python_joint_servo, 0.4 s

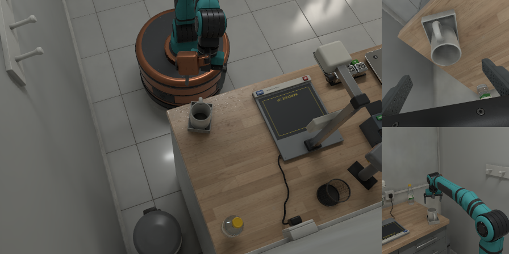R joints 11 -5 91 -7 71 16, 669 -138 204, 37 -18 -91, 44 90 0, 110. Camera 1198 -386 1208, -35 14 -92, 33 94 1
arm.servo_j([0.184, -0.094, 1.593, -0.119, 1.233, 0.286])
arm.gripper.move(0.110)

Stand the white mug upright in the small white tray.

finish()
